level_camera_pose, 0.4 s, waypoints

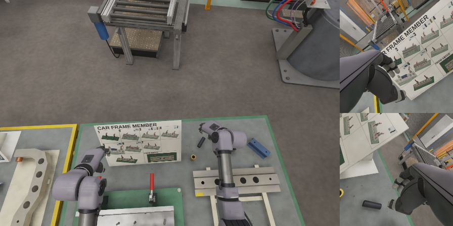R 192 821 273, 6 100 6, -64 -1 77, 30, tips 15 24 125, 22 69 126, 5 70 125, -11 40 66, -27 37 59. L -281 723 119, 0 100 0, 0 0 -100, 44, tips 15 -17 124, 23 -76 125, 5 -76 125, -11 -40 66, -27 -37 59. Base. Head 0 64. Camera 985, 0 90 44, 100 0 0
R548705318506600506436499577030t500500500i500500500m500500500r500500500l500500500 L430681280500600500500500400044t500500500i500500500m500500500r500500500l500500500 B500500500 E500500

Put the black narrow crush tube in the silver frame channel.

R548731318517595526416500555036t500497500i500504500m500503500 L430681280500600500500500400045 E501500
